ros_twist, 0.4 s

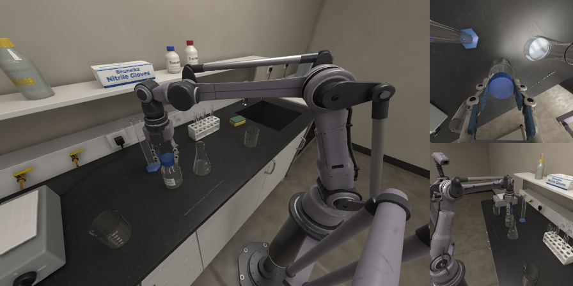R 448 293 141, 1 0 -100, -62 -78 0, 45. Camera 63 421 499, 58 -54 -62, -68 -73 0

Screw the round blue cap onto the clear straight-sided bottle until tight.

twist: {linear: {x: -0.001, y: 0.003, z: -0.002}, angular: {x: 0.00, y: -0.01, z: -2.05}}
gripper: {position: 0.035}
